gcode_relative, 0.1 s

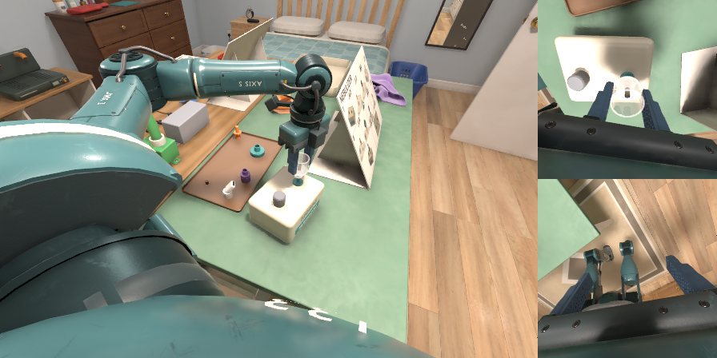R 303 -179 317, 0 0 -100, 0 -100 0, 110. L 449 299 151, -1 0 -100, 100 -8 -1, 41. Base. Head 44 45. Camera 88 56 535, 51 49 -71, 69 -72 0

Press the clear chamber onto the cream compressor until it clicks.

T2 G91 G1 X0.0 Y0.1 Z-2.6 A0.0 B0.0 C0.0 S30.9
